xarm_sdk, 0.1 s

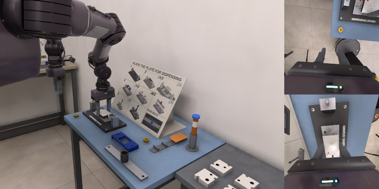R 555 -16 51, 0 1 -100, -91 41 0, 49. L 466 192 152, 0 0 -100, -41 -91 0, 40. Base. Camera -319 -656 565, 84 41 -36, 45 -89 4
right.set_servo_cartesian([554.5, -15.6, 50.6, -180.0, 0.6, -114.5])
right.set_gripper_position(379)
left.set_servo_cartesian([465.9, 191.8, 151.9, 180.0, 0.1, -24.5])
left.set_gripper_position(310)
base.move(0.0, 0.0, 0.0)

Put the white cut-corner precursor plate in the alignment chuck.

right.set_servo_cartesian([555.0, -14.0, 47.6, -180.3, 0.1, -114.4])
right.set_gripper_position(333)
left.set_servo_cartesian([465.9, 192.0, 151.8, 179.9, 0.1, -24.5])
base.move(0.1, 0.0, 0.0)
